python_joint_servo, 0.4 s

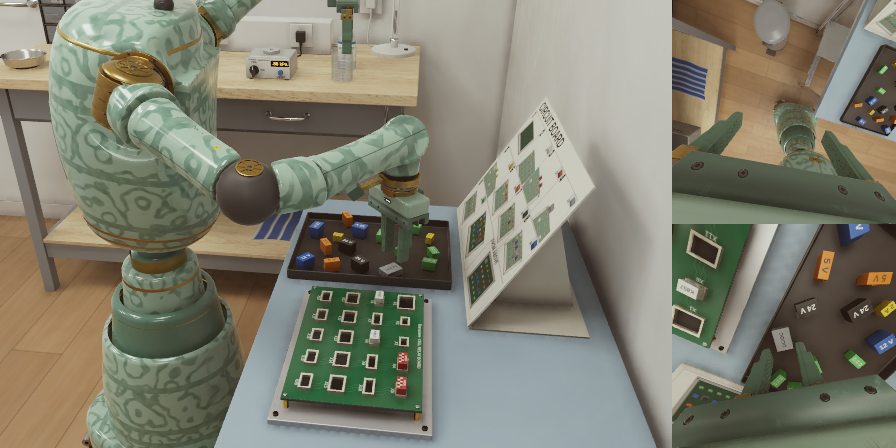R joints 79 45 -73 92 -141 115 150, 528 -262 57, -1 0 -100, -59 80 1, 33. L joints 135 46 -98 107 162 -124 105, 428 211 317, 0 0 -100, 0 -100 0, 110. Torso joints 297. Base. Camera 461 -1265 654, -3 88 -48, 100 4 0
right.servo_j([1.385, 0.790, -1.269, 1.610, -2.464, 2.008, 2.616])
right.gripper.move(0.033)
left.servo_j([2.353, 0.801, -1.713, 1.861, 2.836, -2.170, 1.833])
left.gripper.move(0.110)
torso.move(0.297)
base.move(0.000, 0.000, 0.000)

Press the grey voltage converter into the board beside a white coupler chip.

right.servo_j([1.349, 0.787, -1.292, 1.600, -2.459, 1.931, 2.652])
left.servo_j([2.350, 0.802, -1.713, 1.862, 2.833, -2.169, 1.832])
